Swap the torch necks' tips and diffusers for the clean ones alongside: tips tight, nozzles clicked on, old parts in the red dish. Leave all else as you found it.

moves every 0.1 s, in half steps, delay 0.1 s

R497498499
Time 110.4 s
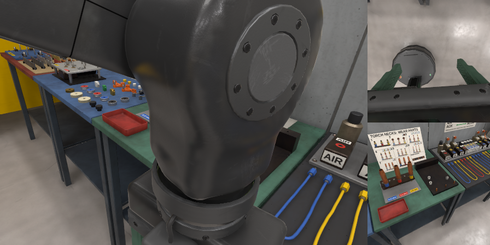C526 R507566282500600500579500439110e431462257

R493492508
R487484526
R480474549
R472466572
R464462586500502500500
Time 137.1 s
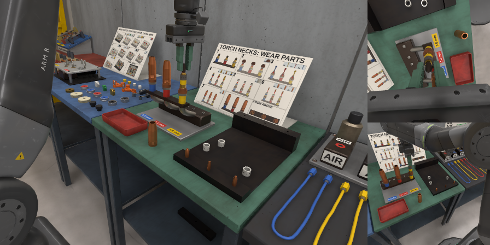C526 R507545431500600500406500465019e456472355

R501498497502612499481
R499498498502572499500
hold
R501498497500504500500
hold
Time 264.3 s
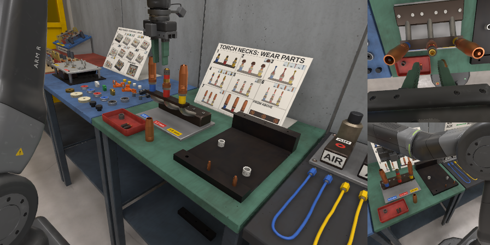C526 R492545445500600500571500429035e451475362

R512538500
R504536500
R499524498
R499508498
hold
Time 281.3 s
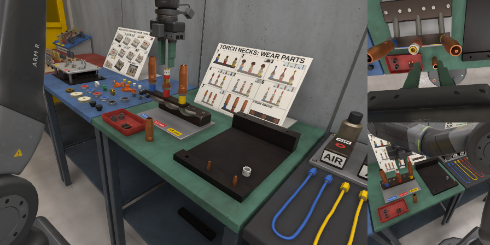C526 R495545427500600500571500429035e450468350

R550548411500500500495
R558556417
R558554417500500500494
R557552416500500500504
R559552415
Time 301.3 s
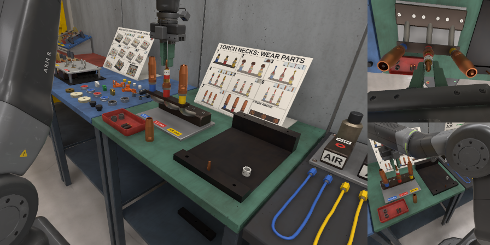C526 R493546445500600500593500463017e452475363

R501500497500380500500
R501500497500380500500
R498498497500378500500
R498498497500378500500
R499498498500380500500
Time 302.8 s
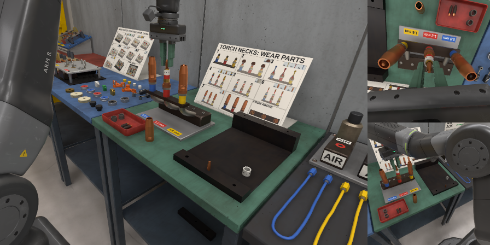C526 R493546445500600500413500549009e452476363

hold
hold
R501498497500508500500
R501498497500550500500
R501498497500596500500
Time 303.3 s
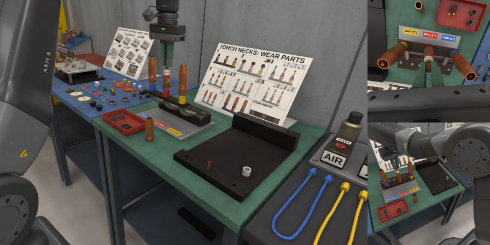C526 R493546445500600500428500569009e452475363

R501498497500616500500
R501498497500620500500
R501498497500620500500
R501498497500622500500
R500498496500622500500
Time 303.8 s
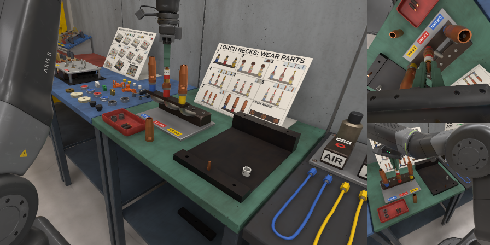C526 R493546445500600500520500598009e452475363

R501500495499620498500
R501498495499620498500
R501498495500622500500
R501498495500622500500
R501498495498620501500
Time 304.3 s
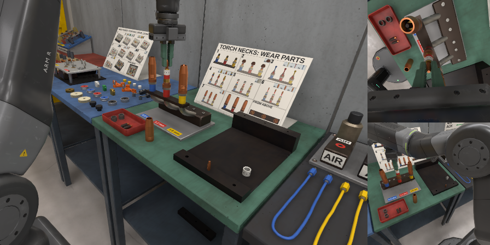C526 R493546446500600500597500525009e452475363

R501498495498620501500
R501498495500622500500
R500498493500622500500
R500498493498620501500
R501498495498620501500
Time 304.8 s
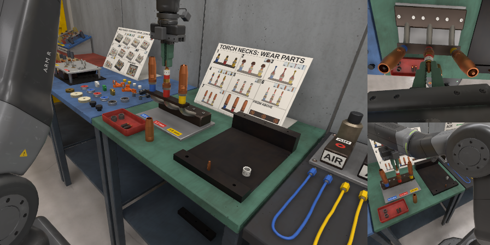C526 R493546446500600500565500424009e452475363

R501500495500622500500
R500500496500622500500
R500498496500620500500
R500500496500620500500
R500500496500622500500
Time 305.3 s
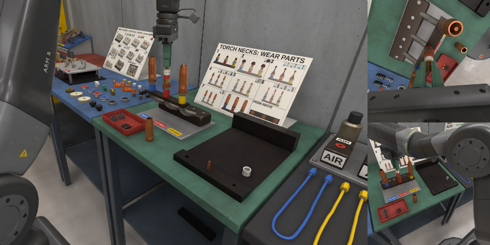C526 R493546446500600500459501409009e452475363

R500498496500622500500
R500498496500620500500
R500498496500620500500
R500498496500612500500
R500498496500572500500
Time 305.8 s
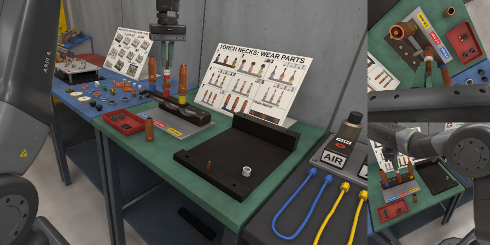C526 R493546445500600500400500495009e452475363

hold
R501498497500504500500
hold
R501498497500500500514
R501498497500500500508
hold
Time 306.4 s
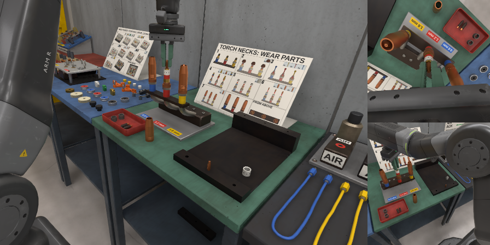C526 R493546445500600500400500507010e452475363

hold
hold
hold
R498498497500490500500
R498498497500450500500
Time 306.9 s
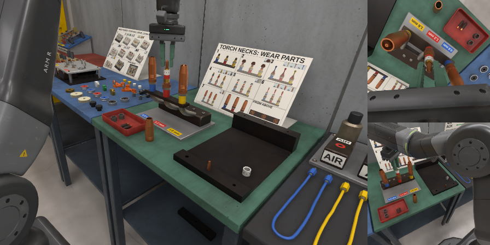C526 R493546445500600500400500506017e452475363

R501498497500406500500
R501500497500384500500
R501500497500380500500
R499498498500378500500
R499498498500378500500
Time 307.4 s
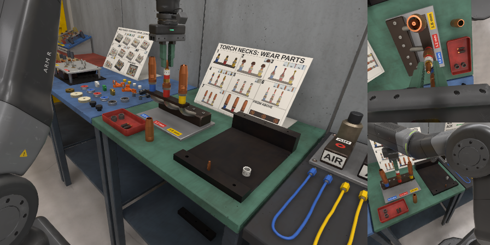C526 R493546445500600500434500425017e452475363

R501498497501378502500
R501498497501380502500
R501498497500380500500
R499498498500378500500
R498498497500378500500
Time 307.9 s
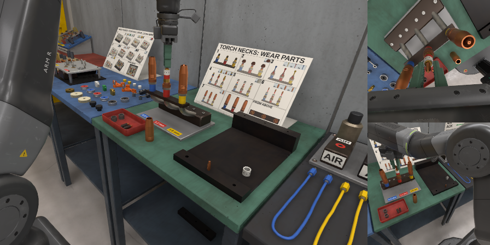C526 R493546445500600500539500408017e452475363

R498498497500380500500
R499498498500380500500
R500498500500380500500
R501498497500378500500
R500498496500378500500
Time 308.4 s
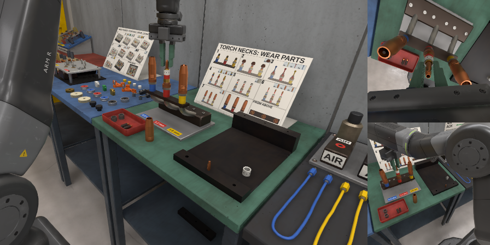C526 R493546445500600500600500495017e452475363

R501500497500380500500
R501500497500380500500
R501500497500378500500
R501498497500378500500
R499498498500380500500
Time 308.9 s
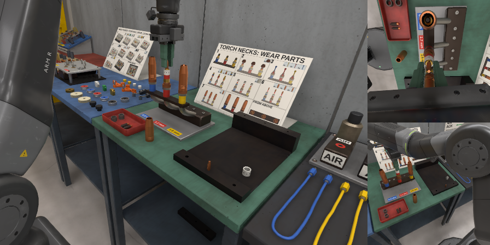C526 R493546445500600499537501593017e452476363

R499498498501380502500
R501500497501380502500
R501500497502378499500
R499498498502378499500
R498496497500388500483
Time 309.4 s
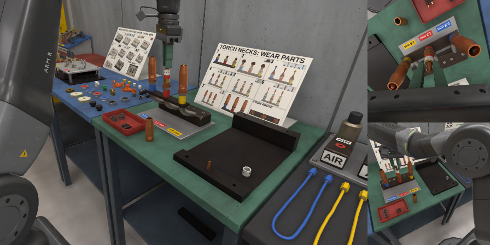C526 R493547445500600500432500574017e452475363

R501498497500430500500
R501498497500474500500
hold
R501498497500508500500
R501498497500550500500
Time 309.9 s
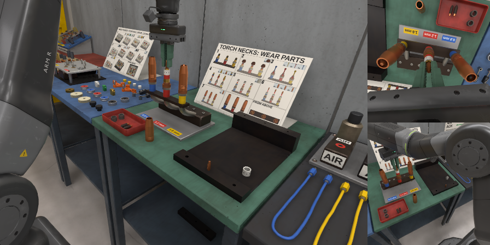C526 R493546445500600500413500550009e452475363

R501498497500596500500
R501498497500616500500
R501498497500620500500
R500498496500622500500
R500498496500622500500
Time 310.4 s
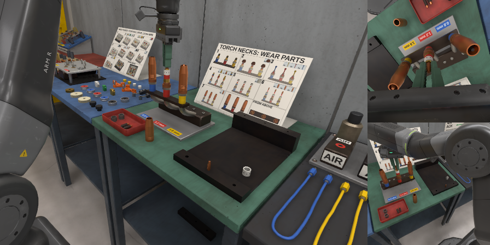C526 R493547445500600500486500599009e452475363

R500498496500620500500
R500498496500620500500
R500498496500620500500
R500498496500622500500
R500498496500622500500
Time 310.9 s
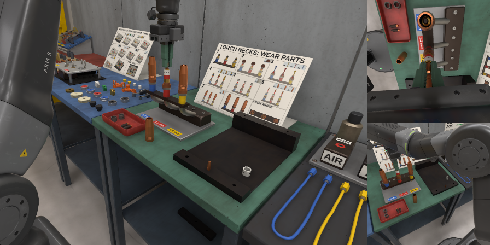C526 R493547445500600500583500556009e452475363

R500498496500620500500
R500498496500620500500
R500498496500622500500
R500498496500622500500
R500498496500620500500
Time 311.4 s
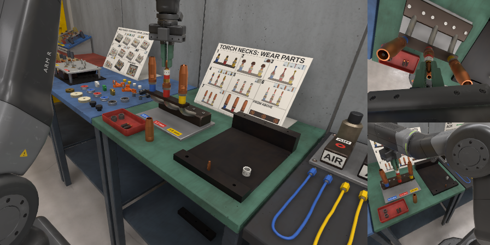C526 R493547446500600500586500449009e452475363

R500498496500620500500
R500498496500620500500
R500498496500622500500
R500498496500622500500
R500498496500620500500
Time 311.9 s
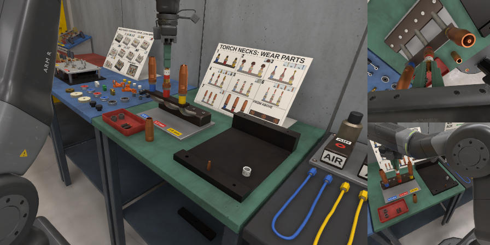C526 R493547446500600500491500400009e452475363

R500498496500620500500
R500498496500622500500
R500498496500622500500
R500498496500620500500
R498498497500612500500
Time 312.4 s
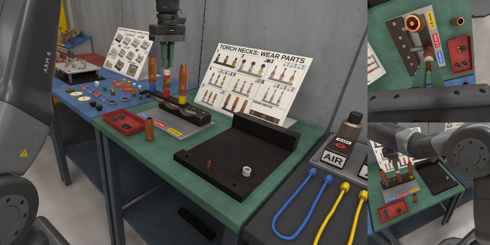C526 R493547445500600500406500465009e452475363

R498498497500572500500
hold
R500498496500504500500
hold
R500498496500500500514
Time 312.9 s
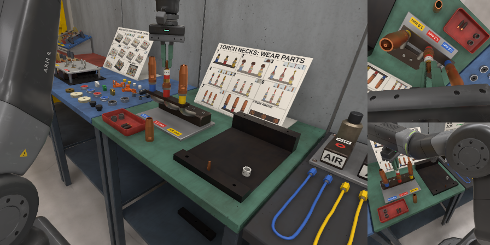C526 R493547445500600500400500508009e452475363

R500498496500498500508
hold
hold
hold
hold
R500498500500492500500
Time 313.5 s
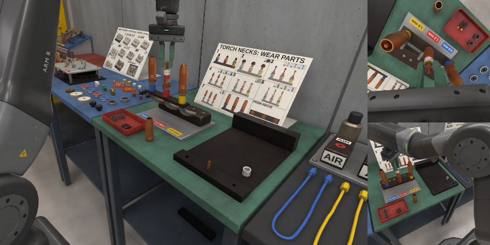C526 R493547445500600500400500507017e452475363

R499498498500450500500
R501498497500406500500
R501498497500384500500
R501498497500380500500
R499498498500378500500
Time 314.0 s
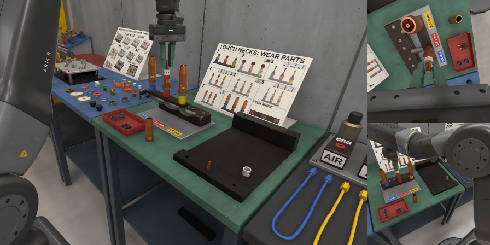C526 R493547445500600500426500433017e452475363

R498498497500378500500
R498498497500380500500
R501498497500380500500
R501500497500378500500
R499500498500378500500
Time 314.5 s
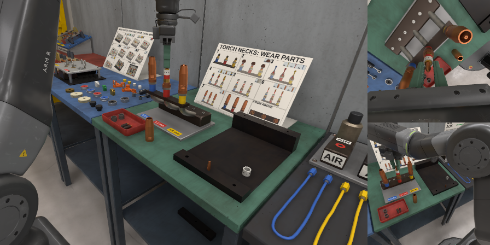C526 R493547445500600500539500408017e452475363

R499498498500380500500
R499498498500380500500
R501498497500378500500
R501498497500378500500
R501498497500380500500
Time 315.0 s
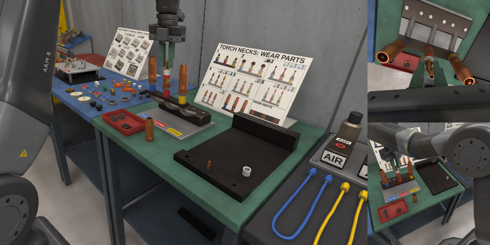C526 R493547445500600500599500484017e452475363

R501498497500380500500
R501498497500380500500
R501498497500378500500
R499498498500378500500
R499498498502380499500
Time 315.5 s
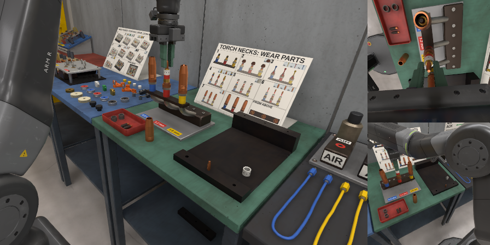C526 R493547445499600499557501582017e452476363

R499498498502380499500
R500498496500378500500
R500498496500378500500
R501498497500380500500
R501498497500380500500
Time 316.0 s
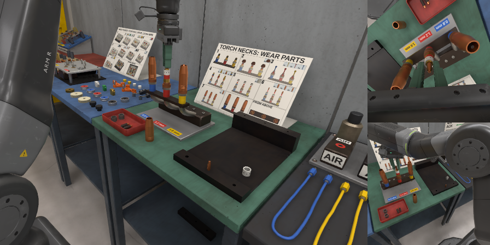C526 R493547445500600499451500587017e452475363

R499500498500388500483
R499498498502428499500
hold
R501498497500496500500
R501498497500508500500
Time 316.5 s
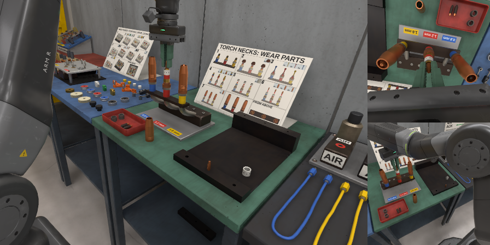C526 R493547445500600500413501549009e452475363

R501498497500550500500
R501498497500596500500
R501498497500616500500
R501498497502620499500
R501498497500622500500
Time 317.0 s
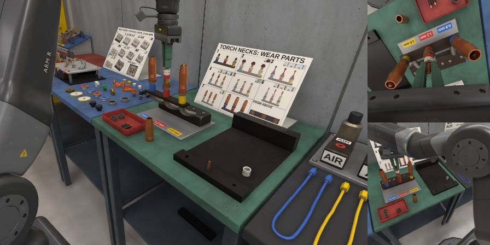C526 R493547445500600500475500597009e452475363

R502498496500622500500
R501498495500620500500
R501498495500620500500
R501498495500622500500
R501498495500622500500
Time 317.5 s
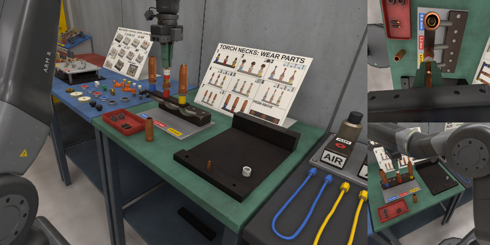C526 R493547446500600500577500564009e452475363

R500498493500620500500
R500498493498620501500
R500498493498622501500
R500498493500622500500
R500498493500620500500
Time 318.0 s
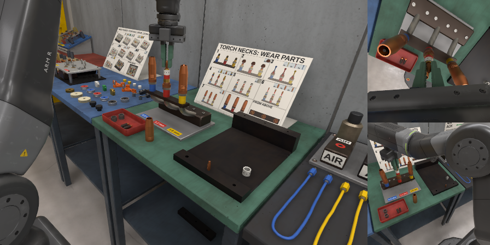C526 R493547446500600501591500459009e452475363

R499498494498620501500
R499498494498622501500
R499498494500622500500
R499498494500620500500
R499498494498620501500
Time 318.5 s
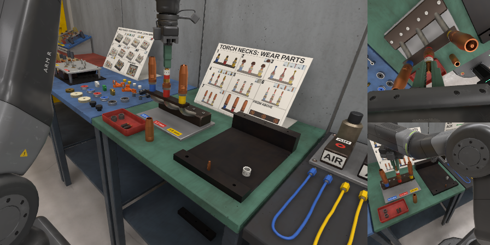C526 R493547446500600500492500400009e452475363

R499498494500620500500
R500498496500618500500
R500498496500606500500
R500498496500590500500
R498496497500582500500
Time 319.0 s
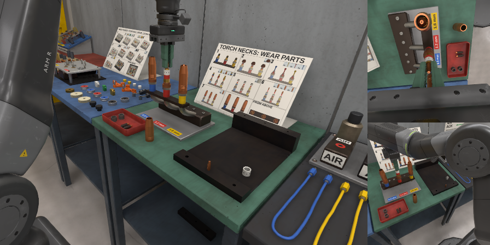C526 R493547445500600500413500450009e452475363

R498496497500582500500
R499496498500582500500
R499498498500576500514
R499498498502548499513
hold
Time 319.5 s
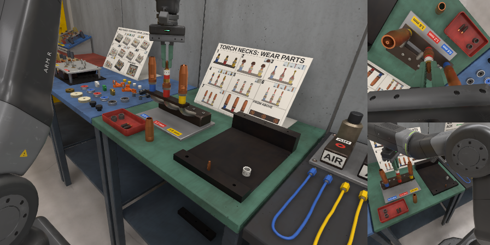C526 R493547445500600500400500506009e452475363

hold
hold
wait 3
R501476497
R499456494500498500505
R496452486500484500500
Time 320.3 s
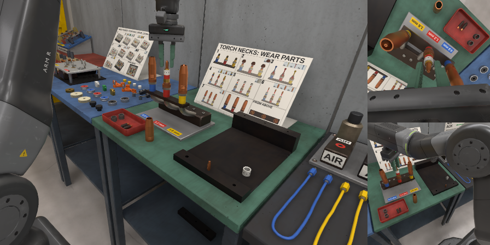C526 R493544445501600500400501506022e451475362

R493464476500464500507
R489480465500436500500
R484496456500410500512
R481514451498396501500
R481530451498394501504
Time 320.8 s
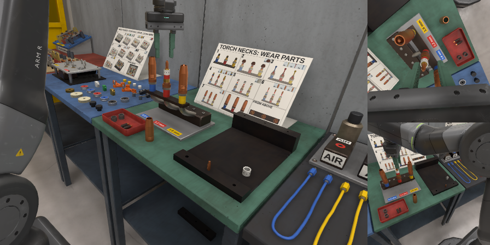C526 R490538437501600500412501453034e449469353

R484544453500394500500
R485554455501392502505
R485562458500392500500
R484564461500394500504
R485564462500394500500
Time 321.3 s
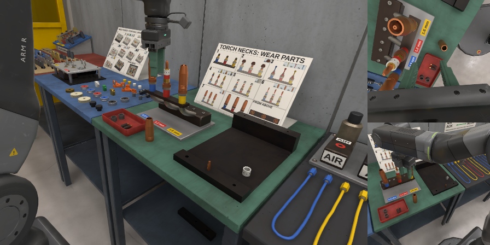C526 R486553426500600500491500400047e446466346

R488562463500396500500
R485564462500404500500
R482566462500420500500
R486560469500454500500
R493548481500484500504
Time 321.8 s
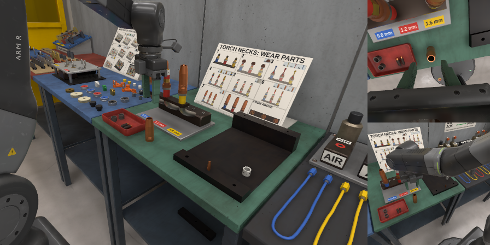C526 R481570417500600500568500427047e445465345

R498528492
hold
hold
R501498497500500500497
hold
